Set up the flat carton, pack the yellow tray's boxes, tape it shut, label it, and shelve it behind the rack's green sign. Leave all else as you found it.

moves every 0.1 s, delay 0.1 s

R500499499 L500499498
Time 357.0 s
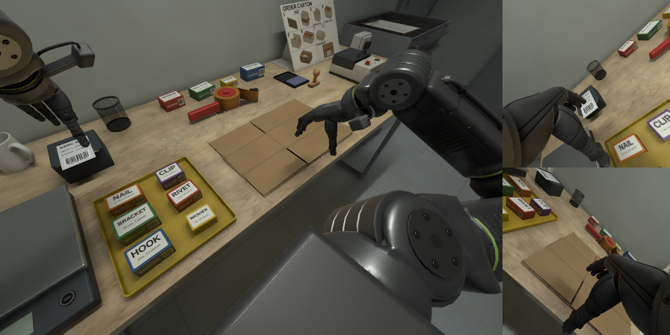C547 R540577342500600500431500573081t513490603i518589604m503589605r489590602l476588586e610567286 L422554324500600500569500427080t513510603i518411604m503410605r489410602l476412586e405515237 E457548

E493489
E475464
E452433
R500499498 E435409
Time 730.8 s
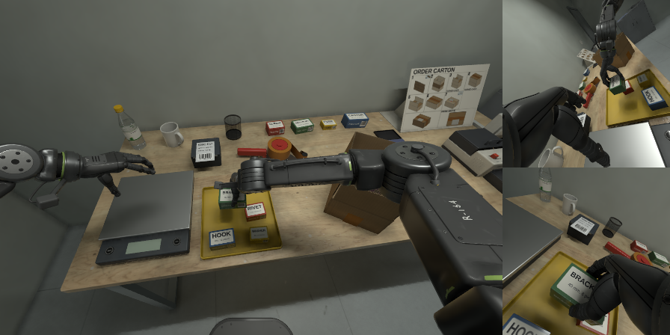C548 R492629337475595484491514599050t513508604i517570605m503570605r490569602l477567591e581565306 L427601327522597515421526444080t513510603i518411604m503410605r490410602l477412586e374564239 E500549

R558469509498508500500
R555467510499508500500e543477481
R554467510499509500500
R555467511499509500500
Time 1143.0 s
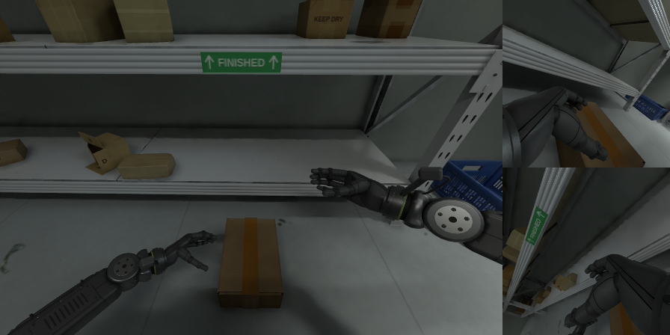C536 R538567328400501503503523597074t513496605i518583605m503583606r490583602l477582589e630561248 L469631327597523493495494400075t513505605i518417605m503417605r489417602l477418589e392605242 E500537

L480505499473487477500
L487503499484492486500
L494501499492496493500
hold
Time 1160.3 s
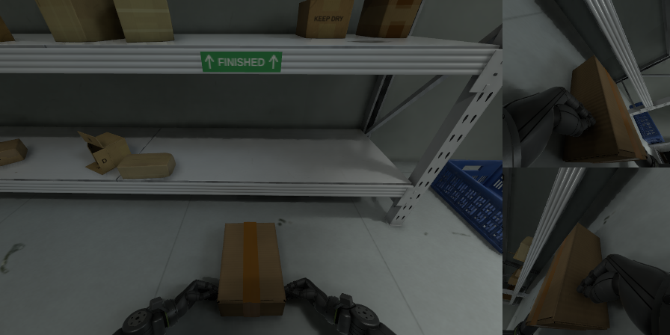C536 R528659314400500498498537593000t510543601i517538604m502540604r490542602l477544592e601617234 L476659313600501503503463407000t511458601i517461604m502460604r489458602l477456592e405618230 E500537

R492480499491500500500 L508480498491500499500
R493477497490499501500 L508477496490501499500
R493476496490499501500 L509477495490501499500
R493477496490499501500 L508477496490501499500
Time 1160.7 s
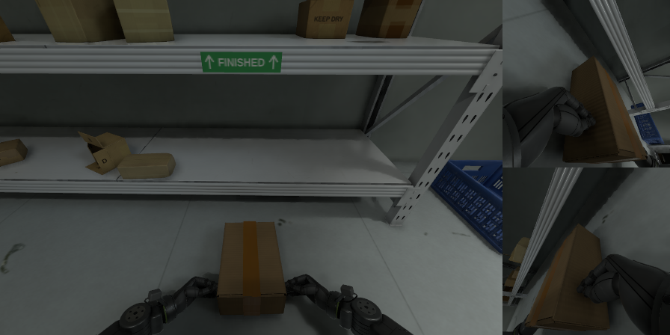C536 R528654314400500498499547589000t511543601i517538604m502540604r490542602l477544592e608610238 L476653313600500503503454411000t511458601i517461604m502460604r489458602l477456592e397612234 E500537

R492478497489499500500 L507477496489501499500
R492478498489499500500 L507477497489501499500
R492477498489499500500 L508477497489501499500
R491477498489499501500 L509477498490501499500
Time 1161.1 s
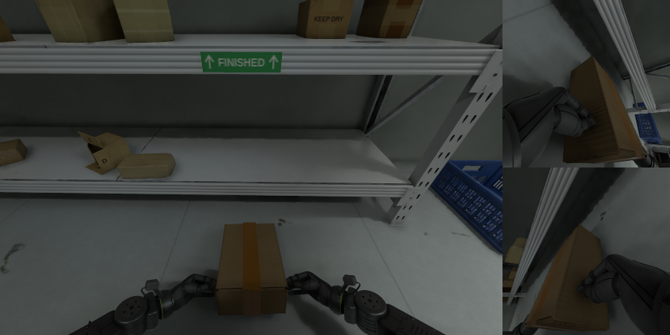C536 R528647314400501498499557582000t511543601i517538604m502540604r490542602l477544592e615601244 L476647313600500503503443418000t511458601i517461604m502460604r489458602l477456592e389602241 E500537

R491478499489499501500 L508478499490501500500
R491479499490499501500 L509479500489501499500
R491480500490499500500 L508480501489501499500
R491481501489499500500 L508480502489501499500
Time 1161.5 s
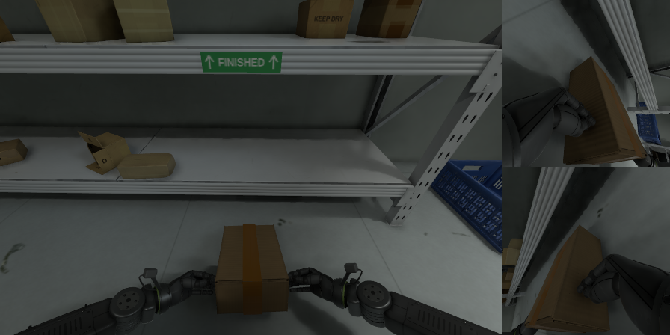C536 R528641314400500498499567575000t511543601i517538604m502540603r490542602l477544592e620591252 L476640313600500503503434425000t511458601i517461604m502460604r489458602l477456592e383591250 E500537

R492481502489499500500 L508481503489501500500
R492482502489499500500 L509481504489502499500
R492483502489499500500 L508482505489501499500
R491484503490499500500 L508484504490501499500
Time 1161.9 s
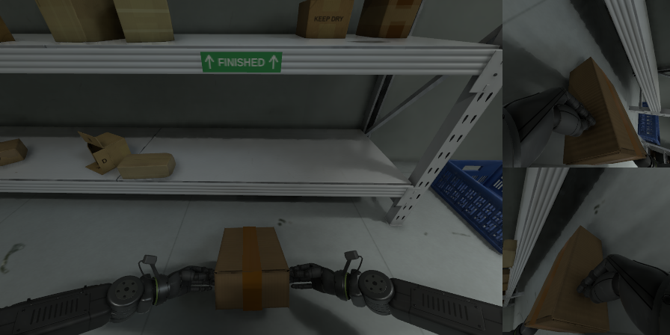C536 R528635315400500499499575566000t511543601i517538604m502540603r490542602l477544592e622581259 L476635314600500503502425434000t511458601i517461604m502460604r489458602l477456592e381580259 E500537

R491486503491499500500 L508486504491501500500
R492488502493499500500 L508489503493501500500
R492491501495499500500 L508491502495501500500
R492494500
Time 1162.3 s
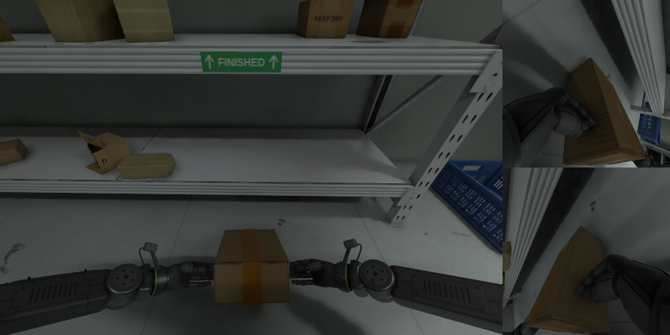C536 R528631317400501499500582558000t511544601i517538604m502540604r490542602l477544592e623575264 L476631316600500504502418442000t511458601i517461604m502460604r489458602l477456592e381573264 E500537

hold
hold
R492498499500499501500
hold
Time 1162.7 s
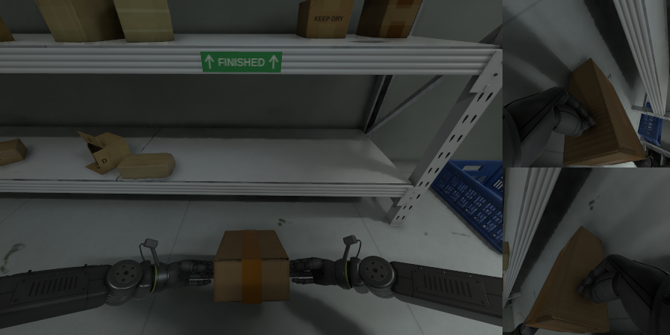C536 R528631317400501499500583556000t511544601i517538604m502540604r490542602l477544592e623574264 L476630316600501504503417444000t511458601i517461604m502460604r489458602l477456592e381572264 E500537

hold
hold
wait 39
R493496499498499501500 L508496500499501499500
R493494500496499500500 L508494501497501499500
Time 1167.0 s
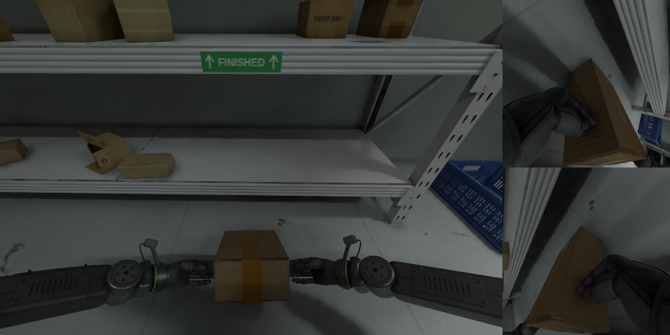C536 R528630317400500498499583556000t511544601i517538604m502540604r490542602l477544592e623574264 L476630316600500504502417444000t511458601i517461604m502460604r489458602l477456592e381572264 E500537

R493491502494499500500 L508491503494502499500
R492489504492499500500e495482519 L507488504491502499500
R492487506490499501500t506520487 L507487506490501499500
R492487507490499500500 L508487507489501500500e506483517
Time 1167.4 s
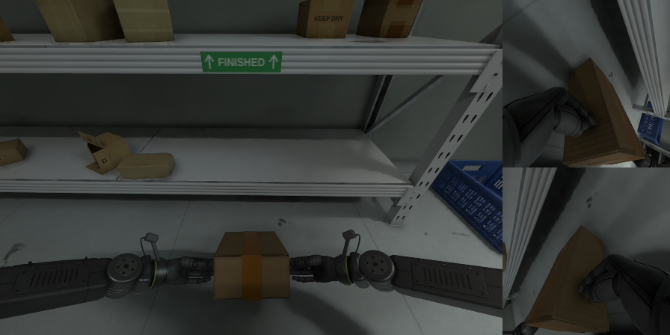C536 R528628318400500498499587549000t511544601i517538604m502540604r490542602l477544592e622569267 L476628318600500503501413451000t511458601i517461604m502460604r489458602l477456592e382567268 E500537

R492487507489499500500 L508487508489501500500
R492488508489499500500 L508488508489501500500
R492490508489499500500 L508489508490501499500
R492491509490499500500 L508490509490501499500
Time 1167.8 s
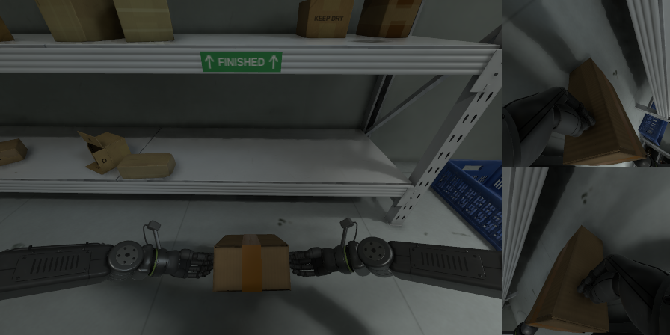C536 R528625321400500498500593537000t511544601i517538604m502540604r490542602l477544592e621565271 L476625320600500503501407463000t511458601i517461604m502460604r489458602l477456592e383563270 E500537

R492492510490499500500 L508491511490501499500
R492493513490499500500 L508491514489501500500t506478487
R492494516489499500500e490501515 L507492517489501500500e509499515
R492494520489500500500 L507493520489501499500
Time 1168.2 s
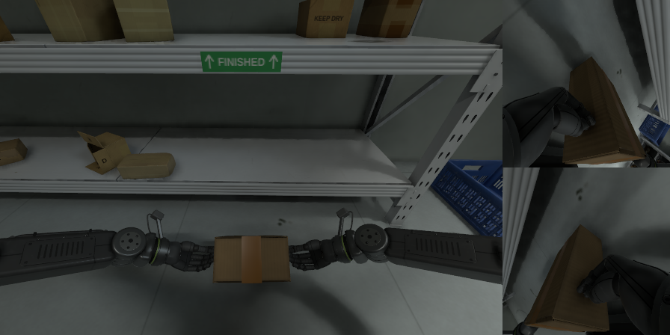C536 R528623325400500498500597526000t511544601i517538604m502540604r490542602l477544592e619563275 L476623325600500503501403474000t511458601i517461604m502460604r489458602l477456592e385561274 E500537

R491495522489500500500 L506494522490500499500
R491496523489500500500 L506495523489500499500
R491497524489500500500 L507496522489500500500e513505517
R492498524489500500500e484507519 L507497522489501500500
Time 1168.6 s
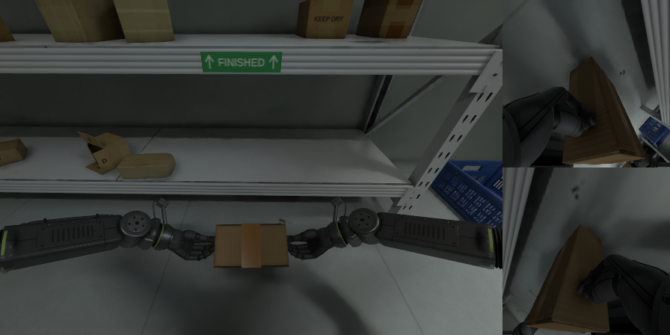C536 R527622333400500498500599514000t511544601i517537603m502539603r490542602l477544592e615564280 L475621332600500503501401486000t511458602i517462604m502460604r489458602l477456592e387563278 E500537

R492499524489499500500 L507500523489501499500
R492501524489499500500 L507501524489501499500
R493502524489500500500e481512518 L507503524489500499500t506478486e518512519
R493502523489500500500 L507503524490500500500
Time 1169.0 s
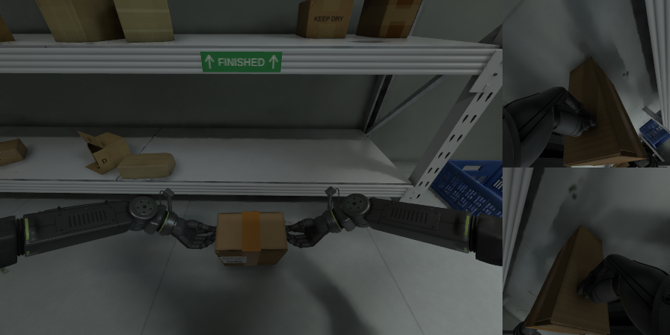C536 R527622341400500498500600501000t511544600i517535603m502539603r490542602l477544592e610566285 L475621340600500503500400499000t511458602i517463603m502461603r489458602l477456592e392565283 E500537

R493503521490500500500e481514515 L507504522490500500500
R493503519491500500500 L507504520491500500500e519511517
R493504517492500499500 L507505518491500500500
R493505516492500499500e480512514 L507505516492500500500
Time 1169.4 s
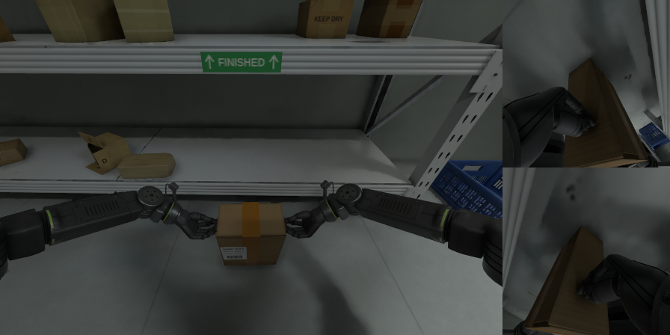C536 R527623348400500498500600491000t511544600i517535603m502539603r490542602l477544592e605570290 L475623347600500503500400509000t511458601i517463603m502461603r489458602l477456592e397568288 E500537

R492504515493500500500 L506505514493501500500e517512512
R492504512494500500500 L506504511494501500500
R493503507496500500500 L506503507
L506501503498500500500
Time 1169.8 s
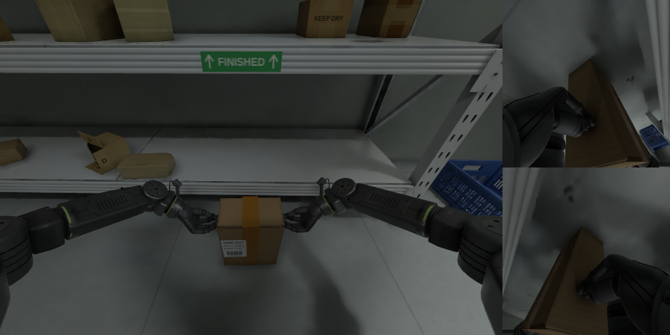C536 R527624353400500498500599484000t511544600i517535603m502539603r490542602l477544592e600572293 L475624351600500502500401516000t511458601i517463604m502461603r489458602l477456592e401571291 E500537

R493500500 L506500500499500500500
Lt506478487
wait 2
R495499500 L504500500
R498499500 L501500500e502507499
R502499499 L497500500
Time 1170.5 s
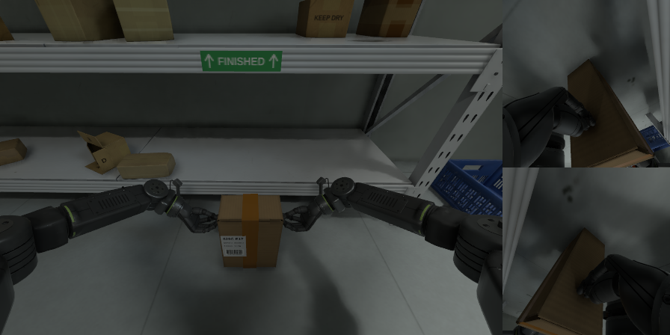C536 R527624353400500498501599483000t511545600i517536603m502539603r490542602l477544592e600573293 L475624352600500503500401517000t511458601i517462604m502460604r489458602l477456592e401572291 E500537

R507499499 L493499500
R510500499t506519489 L491499500
R511500499 L490499500501500500500
R509500499505499500500 L492499500506501501500
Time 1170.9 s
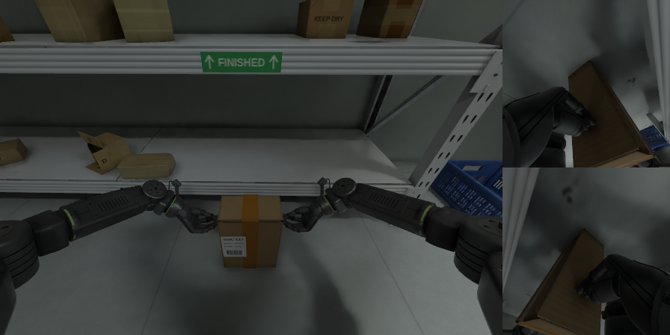C536 R529625353400500498501599483000t511545600i517537603m502540604r490542602l477544592e601573292 L473625352600500502500401517000t511457601i517461604m502460604r489458602l477456592e400573289 E500537

R507501499512499499500 L493500500512501501500
R505502499517498499500 L495502500517502502500
R505505500520498498500 L495505499520502502500
R505507500521498498500 L496508499521502502500
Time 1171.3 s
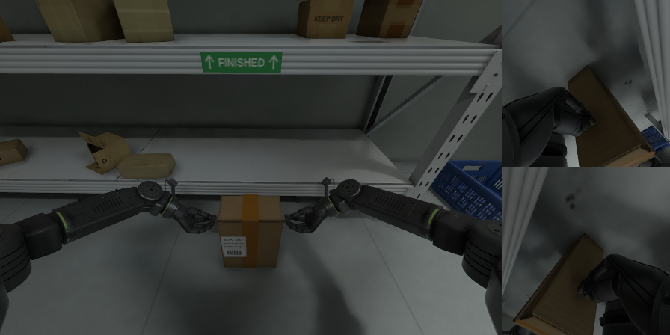C536 R531625352400501496501600495000t511545600i517537604m502540604r490542602l477544592e604573289 L471625352600501501501400504000t511457601i517461604m502460604r489458602l477456592e398574287 E500537

R505509500521498499500 L496509499521502502500
R505511500521498499500 L497511499521502502500
R504511500521498499500 L497513500521502502500
R504513499522498498500 L497514500521502502500
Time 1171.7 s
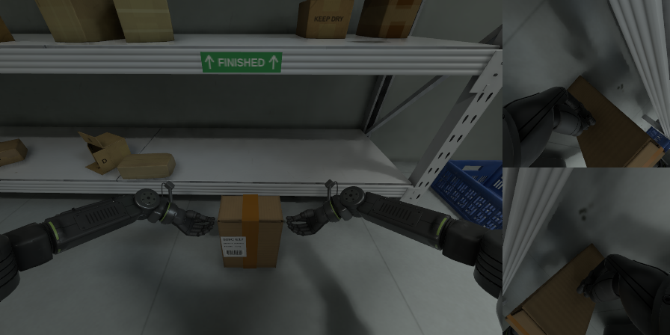C536 R533629352400504494503598520000t511546600i517537604m502540604r490542602l477544592e607576286 L470629351600504499504402480000t511457601i517461604m502460604r489458602l477456592e395576283 E500537

R504514499522498498500 L497514500521502502500
R503514499521498498500 L498514499521502502500
R502515499521498499500 L498514498521502502500
R501515499521499499500 L498515498521502502500
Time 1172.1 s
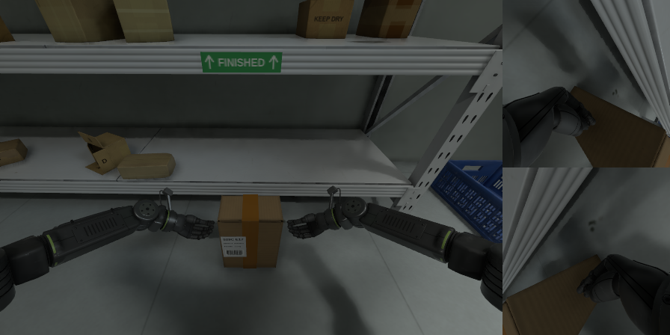C536 R534633352401508493504590543000t511546600i517537604m502540604r490542602l477544592e608581282 L469634352600507498505410457000t511457601i517461604m502460604r489458602l477456592e394581280 E500537

R501516499521499499500 L498516498521502502500
R501515499521499498500 L499515499521502502500
R501515498521498498500 L500514499521502502500
R500515498521498499500 L501513499521502502500
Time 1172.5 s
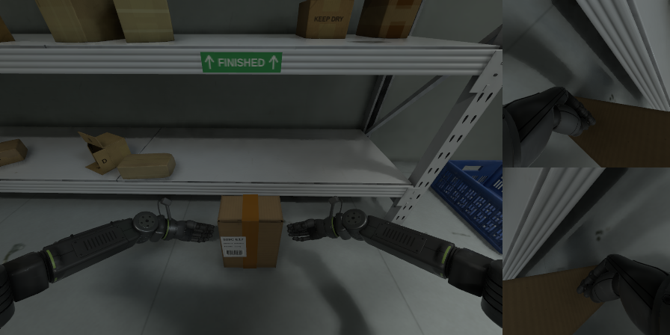C536 R534639352401511493504577563000t511546600i517537604m502540604r490542602l477544592e608587278 L468639351599510497505423437000t511457601i517461604m502460604r489458602l477456592e394587276 E500537

R499515498521498499500 L502514499521502502500
R499514498521498499500 L502514499521502502500
R499514498521498499500 L501514498521502502500
R499514498522498499500e490528485 L500515498522502502500
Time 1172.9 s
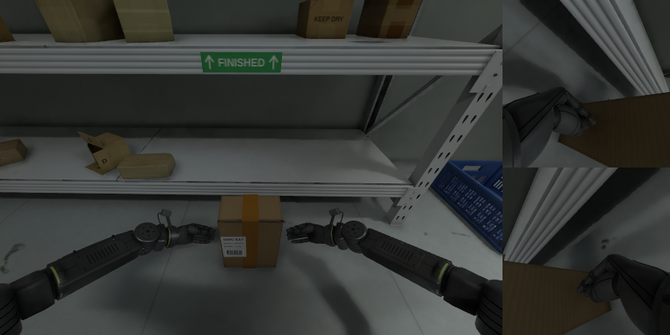C536 R534644352401514493503560580000t511546600i517537604m502540604r490542602l477544592e606596273 L469643351599513497505440420000t511457601i517461604m502460604r489458602l477456592e396596271 E500537

R499515498522499499500 L501515498522502502500
R498515499522499498500 L501516498521502502500
R498515499521499498500 L502515499521502502500
R497516499521498499500 L502516499521502502500
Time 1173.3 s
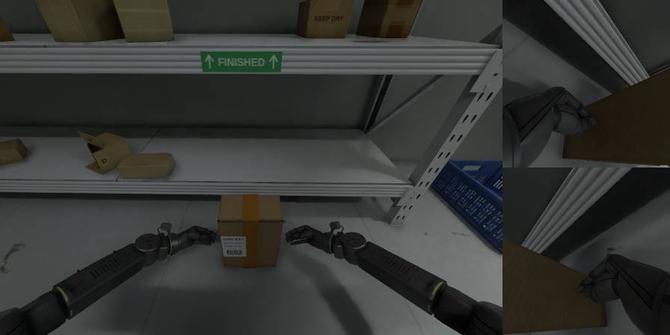C536 R533649351402517495502538592000t511546600i517537604m502540604r490542602l477544592e602605268 L469648351599516497504461408000t511457601i517461604m502460604r489458602l477456592e402606265 E500537

R497516498521498499500 L503516499521502502500e525528488
R497517498521498499500e468532486 L503517498521502502500
R497516498521499499500 L503516498521501502500
R497514498517499499500 L503514498518501502500
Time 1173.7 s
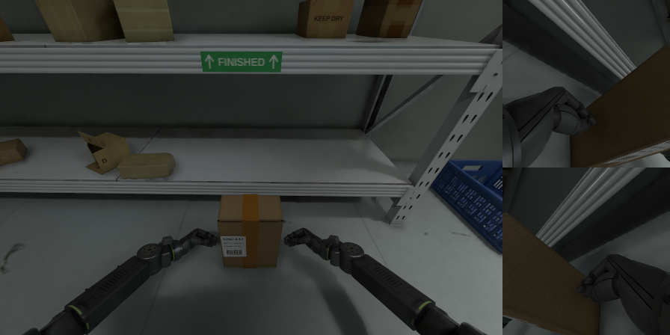C536 R533654351402519497500515599000t511546600i517537604m502540604r490542602l477544592e593615264 L470654350598519499502485401000t511457601i517461604m502460604r489458602l477456592e410615262 E500537

R497511499513499499500 L503511499514501501500
R498506499508500499500
R499503500 L502502500504500500500
hold
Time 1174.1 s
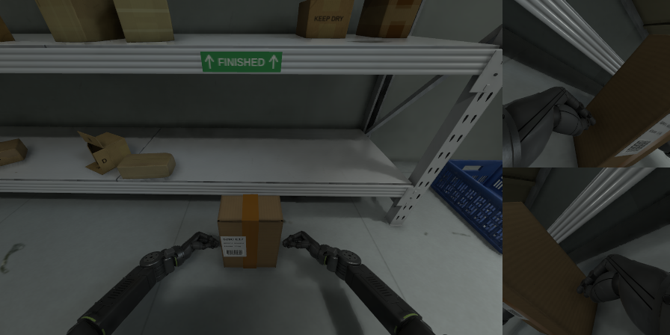C536 R532658351402521499499501600000t511546600i517537604m502540604r490542602l477544592e587619262 L471657350598520501501499400000t511457601i517461604m502460604r489458602l477456592e416619261 E500537

hold
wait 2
Lt505482490i499511495
Lt503494498i500494502m501498500r500497501
Lt500523506i502467503m500477504r499483503l498493501
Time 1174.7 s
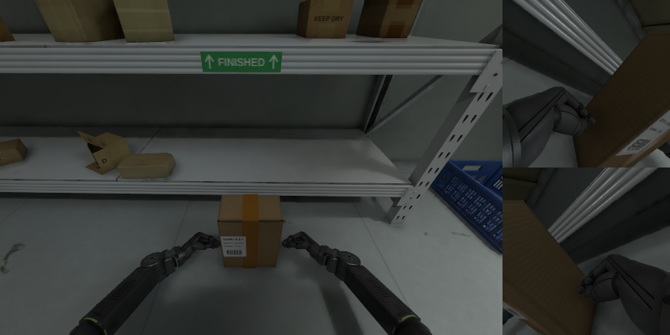C536 R532658351402521499500500600000t511546600i517537604m502540604r490542602l477544592e587619262 L471657350598521501501500400000t511457601i517459605m502459604r489458602l477456592e416619261 E500537

Lt500556500i502441493m499453500r498456499l493472500
Lt500568492i500440485m500435488r499442490l494452490
Lt501554484m502452485r501450485l497450481
Lt500529485i498485490r502472487l502464479
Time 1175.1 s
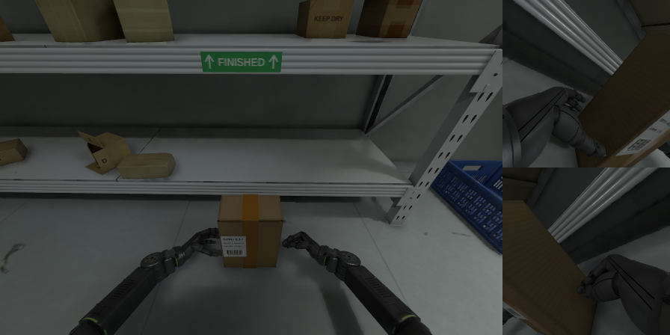C536 R532658351402521499500500600000t511546600i517537604m502540604r490542602l477544592e587619262 L471657350598521501501500400080t511518599i518397596m502399598r488403597l470413586e416619261 E500537

Lt502512491i499492494r502489493l503485488
Lm500495496r501494495l504495494
Lt501503497l502497496
Rt505515491i499493497 Lt500502498m500498498l501497496
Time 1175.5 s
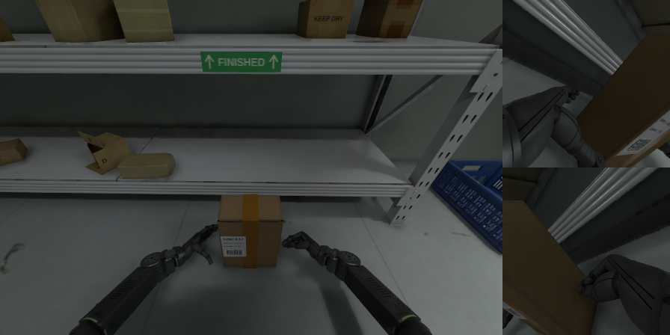C536 R532658351402521499500500600000t511546600i517537604m502540604r490542602l477544592e587619262 L471657350598521501501500400080t513530590i517390590m503390591r489390589l475398573e416619261 E500537

Rt503498502i501515504m501505501r499504501
Rt502466507i502540502m499526503r498523503l496511502
Rt502435498i502563491m500551497r497547498l494533499
Rt501430494i503563484m500565488r498558487l495550488
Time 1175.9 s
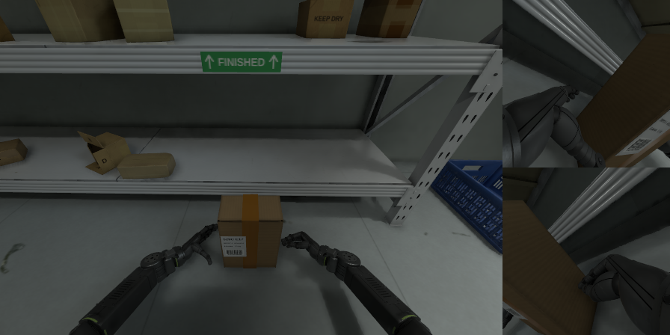C536 R532658351402521499500500600033t512521607i518571608m501563607r488563606l473555594e587619262 L471657350598521501501500400080t513531589i517390590m503390591r489389588l475396571e416619261 E500537

Rt500449484i499538483m502545486r501548482l500545482
Rt501475486r503527485l504531479
Ri498505496m502507495l503513489
Rm501504496l503505495
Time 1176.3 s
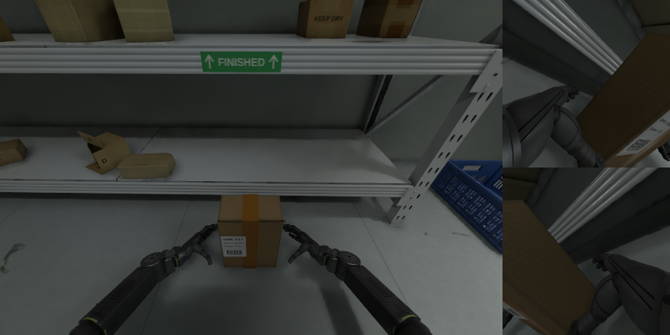C536 R532658351402521499500500600081t513471591i518609591m503608594r489610588l473602574e587619262 L471657350598521501501500400080t513531589i517390590m503390591r489389588l474396571e416619261 E500537

Rt500498498l501503496
R500500500501498500500 L500500500501501500500
R499501500503497501500 L500501500502503500500
R499502500505495501500 L500502500504505499500
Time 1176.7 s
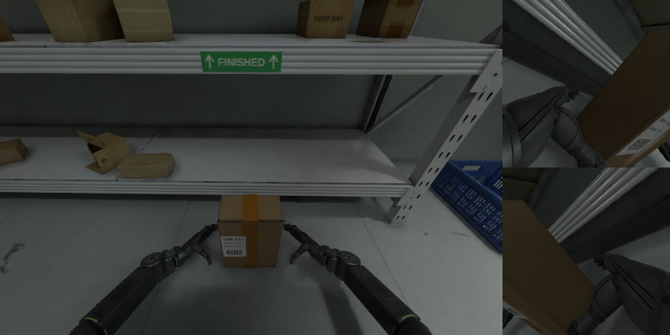C536 R532658351402521498498499600081t513469589i517610590m503611591r490611588l475604571e587619263 L471658350598521500500501400080t513531589i517390590m503390591r489389588l474396571e416619261 E500537

R499503500506493501500 L500503500506507499500
R499504500507491501500 L501504500507509499500
R498505501507491501500 L502505500508509499500
R497505501507491501500 L503504501507509499500
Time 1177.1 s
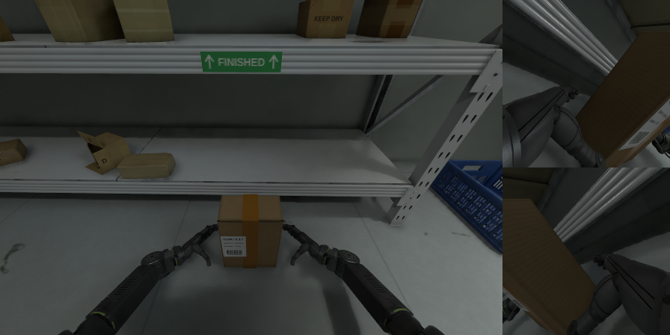C536 R531659351402520491489492599081t513469589i517610590m503611591r490611588l474604571e582618268 L471659350598520493491508401080t513531589i517390590m503390591r489389588l474396571e421619266 E500537

R496504500506492501500 L504503500506508499500
R492503499504494500500 L507502500504506500500
R488501499 L511502500
R485501500 L515502500
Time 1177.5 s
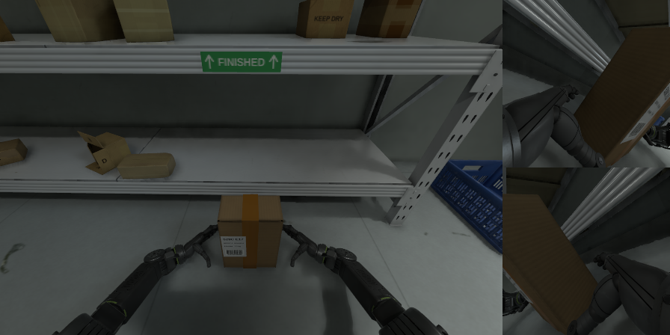C536 R529661350403520485482487597081t513469589i517610590m503611591r490611588l474604571e577617273 L473660350597519487484514402080t513531589i517390590m503390591r489389588l474396571e425618271 E500537

R485501500501500500500 L516502500
R486501500 L515501500
R488500500 L514500501
R488499500 L512499501
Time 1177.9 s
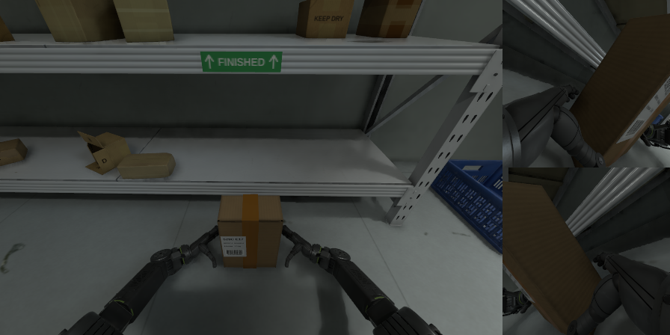C536 R525661350403520485482486597081t513469589i517610590m503611591r490611588l474604571e574618273 L478661350597520487484514402080t513531589i517390590m503390591r489389588l474396571e428618271 E500537

R489499500 L511499500
R491499500 L508499500
R494499500 L506499500
R496499500 L504499500
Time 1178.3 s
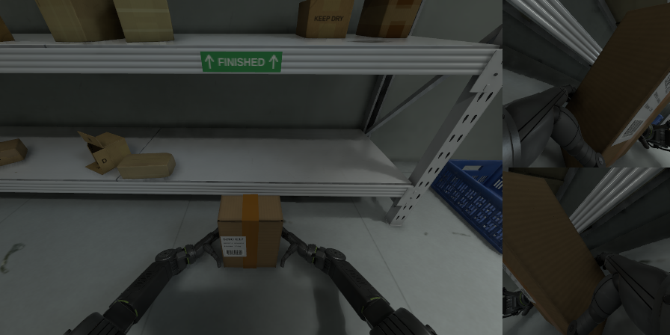C536 R521661350403520485482486597081t513469589i517610590m503611591r490611588l474604571e573618273 L481661350597520487484514402080t513531589i517390590m503390591r489389588l474396571e429619271 E500537

hold
hold
hold
Rt500501501i500498502m500499501r500499501l501498502 Lt500499501i500503502m500501501r500501501l501502502
R500499500t500504504i500494504m500495504r500495504l501495505 L499499500t500495505i500507505m500505504r500505504l502505505
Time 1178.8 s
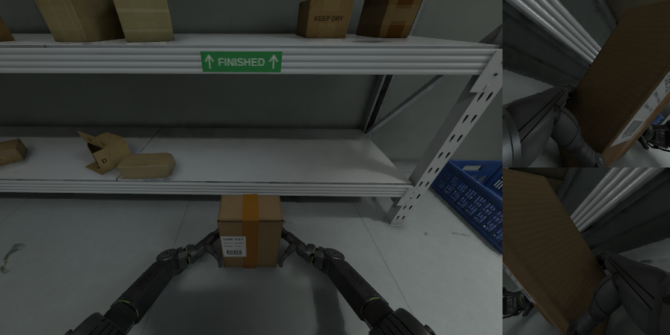C536 R521661350403520485482486597081t513469589i517610590m503611591r490611588l475604571e573618273 L482661350597520487484514402080t513531589i517390590m503390591r489389588l475396571e429619271 E500537

Ri500494505l501495505 Li500502502l502505505
Rt500504504i500494505m500495504r500495504l501495505 Li501500500m500505504r500505504l501505505
Ri501500500m500496504r500495504l500495504 L500499499501500500500t500498502m500504504r500505504l500505504
Rt500502501m500496503r500495504l500495504 Lt500498501m500504504r500505504l500505504
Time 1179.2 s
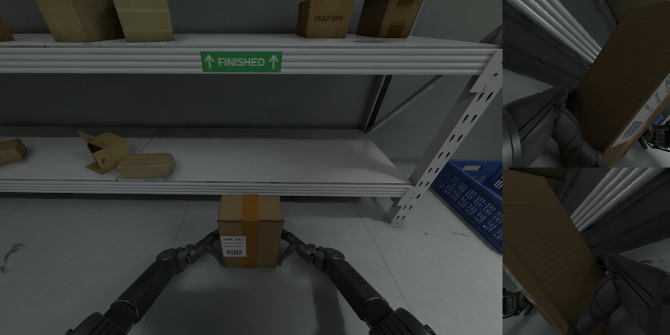C536 R521661351403520485482486597081t513473594i517606594m503605596r490605593l477596580e573618273 L482661350597520487484514402080t513526594i518391591m503395596r490395593l477404580e429619271 E500537

Rt500502502m500495504r500495504l500495504 Lt500498501m500505503r500505504l500505503
Rt500503502m500495504r500495504l500493504 Lt500497502m500506504r500506504l500504503
Rt500503502m500495503r500494504l500497502 Lt500497502m500506503r500506504
Rt500504502m500494503r500494504l500498501 L501500499t500497502m500501500r500506503
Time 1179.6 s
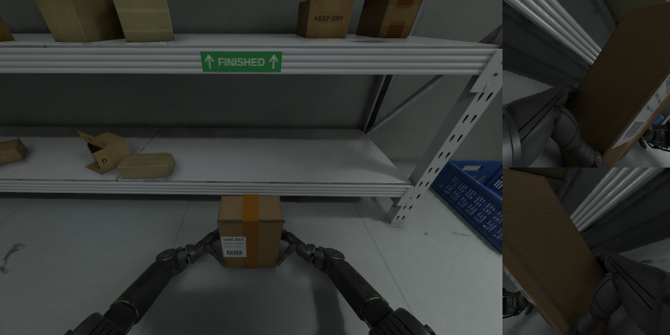C536 R521661351403520485482486597081t513477596i518606593m503599600r490599598l477589585e573618273 L481661350597520487484514402080t513523596i518391591m503401600r490402598l477409584e429619271 E500537

Rt500504503m500494503r500493503l500501499 Lt500497502m500498499r500506503
Rt500505503m500499500r500494503 Lt500496503m500498499r500506503
Rr500498501 Lt500496502r500501500
Rm500499500r500502499l500504498 Lt500496502
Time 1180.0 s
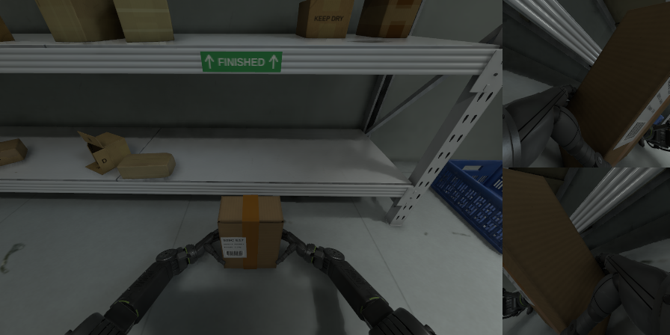C536 R521661351403520485482486597081t513481599i518606593m503598601r490595600l477590584e573618273 L481661350597520487484515402080t513520598i518391591m503400599r490404599l477409584e429619271 E500537

Rt500510504i499495503m500494502r500501499 Lt500491503i499505503m500504501r500496497l500495496
R499499499t500522506i499489505m500490503 L501499500t501480506i499510506m500507502r500497498
R498499499t501530506i499486506m500488503r500498500l500499500 L502499500t501470507i499514507m500510502
Rt501530506m500487503r500497501l499500500 L503499501t501471506r500503501
Rt501530505m500486503r500495502l500499501 L504499501t500470506m500510503
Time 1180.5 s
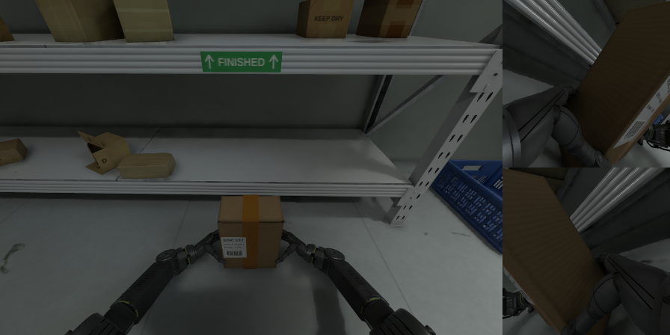C536 R521661350403520485482486597081t513483600i517600596m503597601r490595599l477592582e573618273 L481661350597520487484514402080t513516599i517398594m503401600r490401597l477406581e429619271 E500537

R496499500m501485503l500499501 Lm500510503l499499499
Ri501491504 L504498501i500507504r500502501
R496498500t500530505r500495502l500499500 L504497501
R496495500 L504495500
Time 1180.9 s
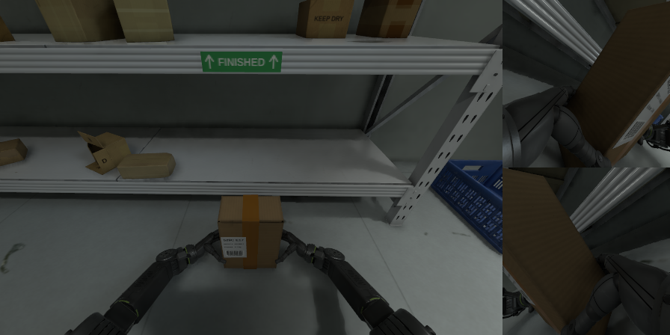C536 R521661351403520485482486597081t513483600i517600596m503597602r490595600l477591583e573618273 L482661350597520487484514402080t512516600i517398595m503402600r489403598l477407582e429619271 E500537

R496492499 L504492500
R495490499 L504490499
R495489498500499500500 L503488499500500500500t504471506i502507504m501511503r501504501
R495489497499499500500t504529506i501492504r500496501 L503489497499500500500e489499495
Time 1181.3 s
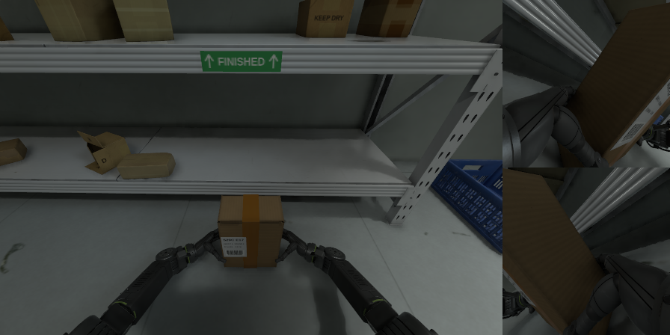C536 R521659350403520486483486598081t510484600i517599596m503597601r489595600l476591583e575619271 L482659350597520487484514402080t509516600i516398594m502401600r489403598l477407582e427619269 E500537

R496490494498499500500 L504490495498500500500t507471506
R496491491498499501500 L504491492498500500500m501511502r500503501
R497492487497499501500t505530506m500485503r500494502 L503491489498500499500
R496493486e515501487 L503492487498500499500
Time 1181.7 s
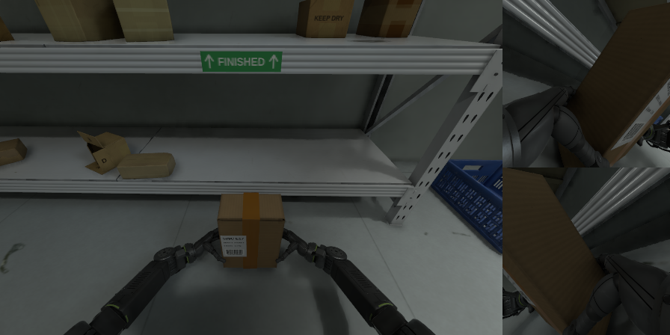C536 R521657348403520485482489598081t511483600i517600596m503597602r489595600l476591583e579620268 L482656347597520486484511402080t511516600i517397594m503401600r489403598l477407582e422619266 E500537

R496494487498499500500 L503493487498500499500
R496495491 L503494490
Li501506503
L503497498500500500500
